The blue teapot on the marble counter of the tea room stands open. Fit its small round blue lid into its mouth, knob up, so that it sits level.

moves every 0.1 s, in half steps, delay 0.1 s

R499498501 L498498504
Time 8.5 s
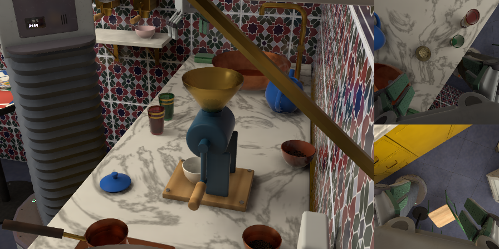C528 R337596493500600500413500451112e250533543 L501598601500600500413500451112e497545702

L496510498497500500500
L493532490492500500500
L488558481486500500500
L484582474482500501500
L480594467480500500500
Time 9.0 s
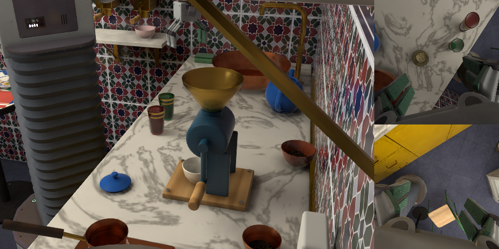C528 R337596492500600500413500451112e250533543 L500608598500600493413496451112e497547703

L478596460480500500500
L477576458483500500500
L480542461487500501500
L484518463492500500500
L484512466493498498500
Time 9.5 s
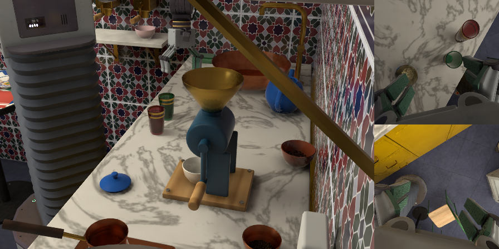C528 R337596492500600500413500451112e250533543 L494627587499598480413489452112e500560700

L484512466493498498500e508590470
L481510460493500498500e505586459
L477502450e506596445
L473498443496500498500
L473496437497500497496
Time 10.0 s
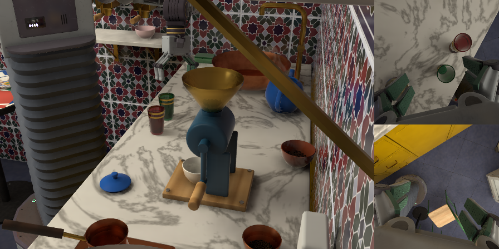C528 R337596493500600500413500451112e250533543 L489629575499597475413487452112e502584691

L470498431497500497500
L469496424497498497487
L462496417499498496500
L460496409
L458496404499500496490
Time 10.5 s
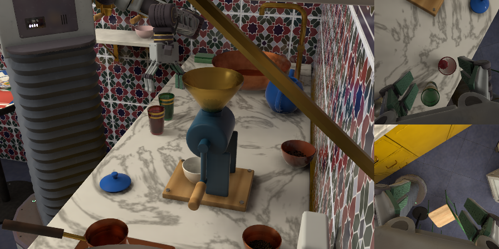C528 R337596492500600500413500451112e250533543 L481629554502597474413489451098e501604666

L457494400500500494500
L457494397500500494487
R498496504 L460496397500500497500
L463498397500500497487
L463502397502500496500
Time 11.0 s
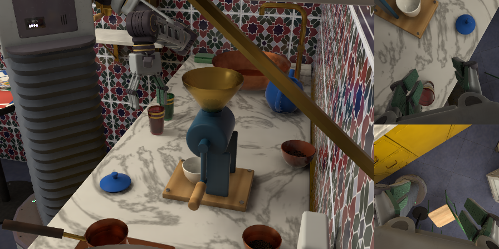C528 R337596492500600500413500451112e250533543 L469629526505597476413493451076e493609634

L461502399502498496487
L461498399500498497500
L464498399500500497488
L464502402500500497500
L465510406500500497500
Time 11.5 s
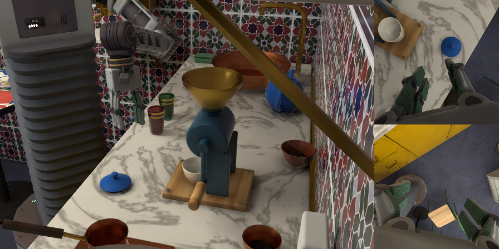C528 R337596492500600500413500451112e249533543 L458629498509597479413497451047e478604607

L469522416500500497500
L476536429500500497500
L483554450
L491562470500500500500
L499552490
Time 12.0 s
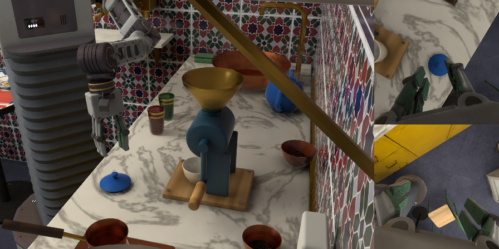C528 R337596492500600500413500451112e249533543 L450639478511598482413500451047e460596589

L503532500
L507518504
L504508504
L501502504
hold
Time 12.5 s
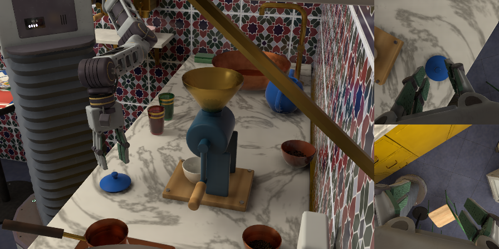C528 R337596492500600500413500451112e249533543 L450646477511598482413500451047e457598589

hold
hold
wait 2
L501496507
L501494507
Le500490497
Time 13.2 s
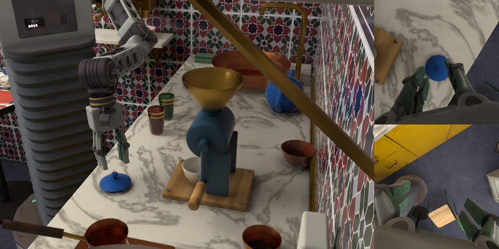C528 R337596492500600500413500451112e249533543 L450646477511598481413500451047e457598589

L501496504
hold
hold
L498510504500500500496
L497524503500500500493
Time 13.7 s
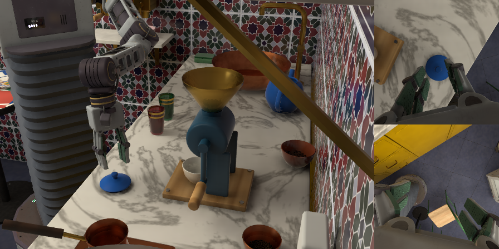C528 R337596492500600500413500451112e249533543 L451646477511598481413500451047e458598589

L499532501
L500532503500500500497
L501526504
L501516504
L501504504
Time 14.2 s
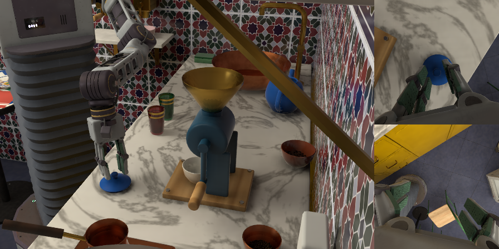C528 R337596492500600500413500451112e249533543 L450654477511598482413500451037e456600589

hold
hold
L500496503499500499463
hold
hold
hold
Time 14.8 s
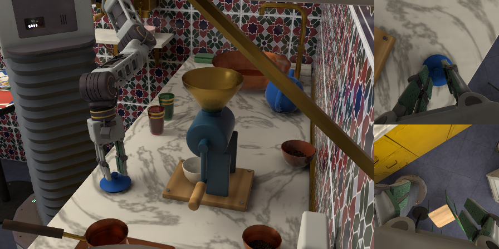C528 R337596492500600500413500451112e249533543 L450655477511598481413501451017e456601589

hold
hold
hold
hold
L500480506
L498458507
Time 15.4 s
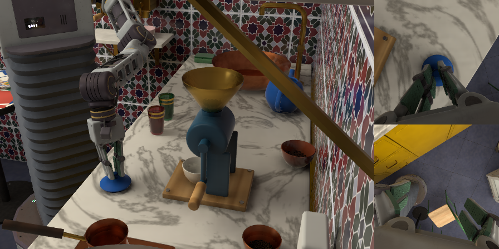C528 R337596492500600500413500451112e249533543 L450654477511598481413501451016e457600589

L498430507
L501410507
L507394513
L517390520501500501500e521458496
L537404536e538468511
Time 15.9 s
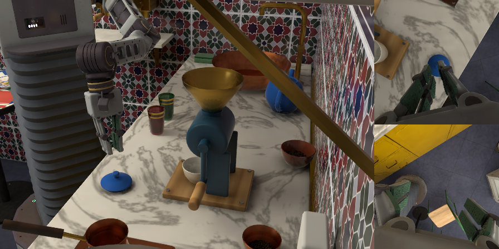C528 R337596492500600500413500451112e249533543 L451633479511597481413500451017e460596589

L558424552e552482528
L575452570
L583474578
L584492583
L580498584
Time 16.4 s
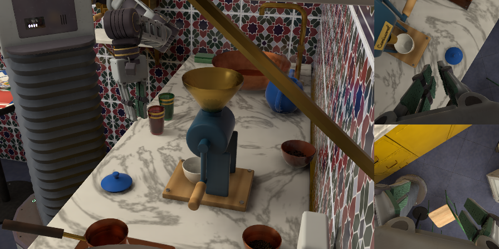C528 R337596493500600500413500451112e249533543 L470619496511598481413500451011e479595603

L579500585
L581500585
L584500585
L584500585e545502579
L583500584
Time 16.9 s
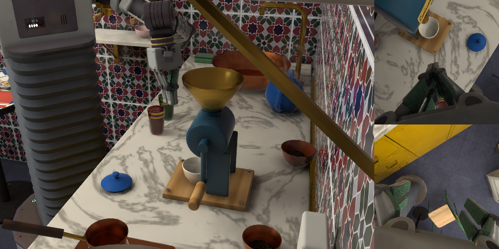C528 R337596492500600500413500451112e249533543 L492619518511598481413500451000e493599624

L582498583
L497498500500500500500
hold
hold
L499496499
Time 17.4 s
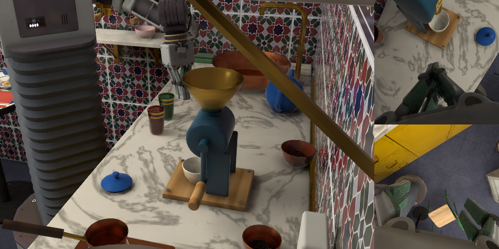C528 R337596492500600500413500451112e250533543 L497619522511598481413500451000e495599628

hold
R501494507 L500496506500500500517
L490498493
L472498474500500500535
L450500451
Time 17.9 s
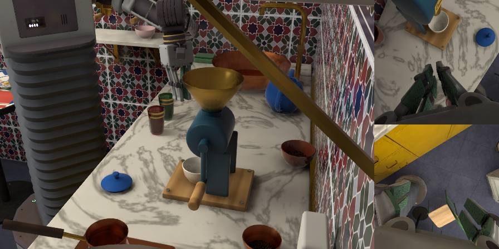C528 R337596493500600500413500451112e249533543 L495619520511598481413500451020e495599627

L432500432501500501517
L423500422
L418498420
L418500423500500500500e444476421
L420502425
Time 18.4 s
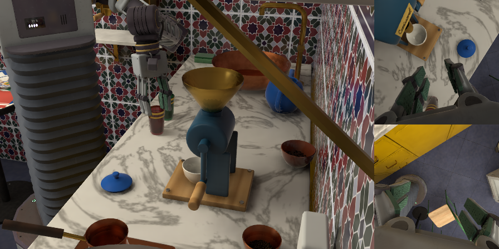C528 R337596492500600500413500451112e250533543 L476620501510598483413500451047e483597608

L425508425499500501500
L427516423499500501500
L434538431500500500500
L442566442500500500500
L463584464
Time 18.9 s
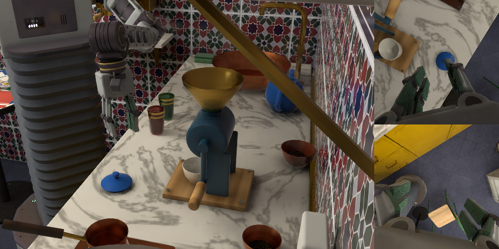C528 R337596492500600500413500451112e249533543 L456627481509598485413501450047e465591590

L482586487499500501500
L496570501
L501546504
L501524504
L500510503
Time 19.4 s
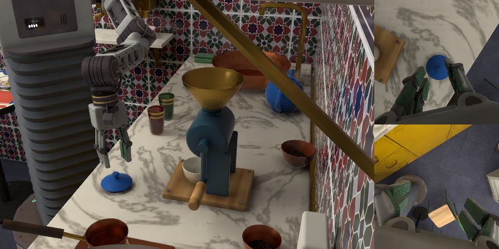C528 R337596492500600500413500451112e250533543 L452645477509598485413500450047e456595587

hold
L501500504
hold
hold
L497510506500500500497
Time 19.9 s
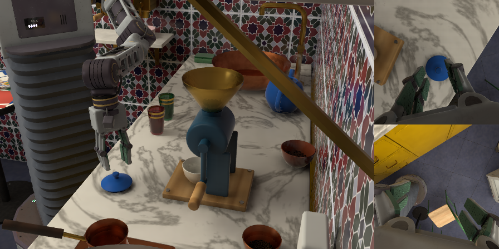C528 R337596492500600500413500451112e249533543 L452646477509598484413500450047e456596587

L493524504500500500493
L493534504
L500534503500500500497
L504528504
L501516504
